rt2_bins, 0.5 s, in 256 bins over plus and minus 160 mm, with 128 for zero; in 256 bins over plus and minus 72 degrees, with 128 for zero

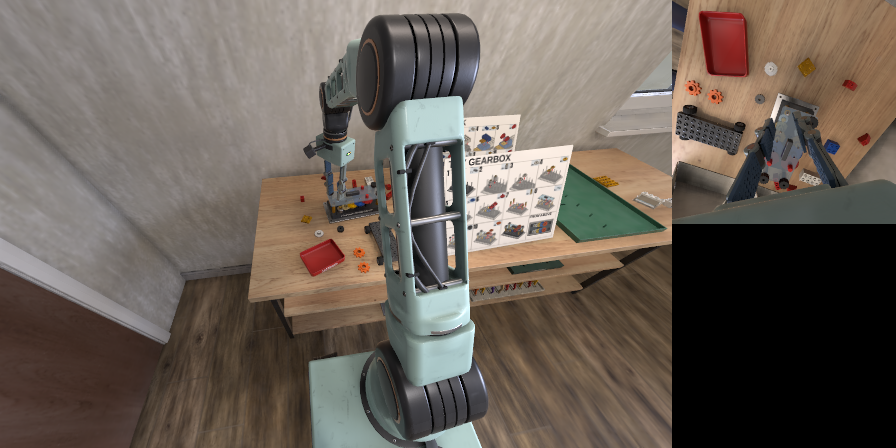R 566 47 132, -1 0 -100, 75 66 0, 33. Base. Head -8 48. Camera -2 124 604, 66 -9 -74, -14 -99 0

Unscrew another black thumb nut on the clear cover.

0 139 130 127 128 128 91 193 128 128 128 128 128
